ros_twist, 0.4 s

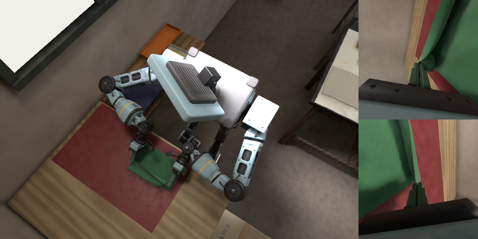R 500 -207 53, 73 2 -69, 69 2 73, 2. L 501 36 70, 95 2 -31, -31 -1 -95, 2. Base. Camera 684 222 1364, -36 -24 -90, -55 83 0

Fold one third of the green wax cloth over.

right_twist: {linear: {x: -0.036, y: 0.001, z: -0.042}, angular: {x: 0.00, y: -0.04, z: 0.00}}
right_gripper: {position: 0.001}
left_twist: {linear: {x: -0.048, y: -0.002, z: -0.039}, angular: {x: 0.00, y: 0.10, z: 0.00}}
left_gripper: {position: 0.000}
cmd_vel: {linear: {x: 0.000, y: 0.000}, angular: {z: 0.000}}
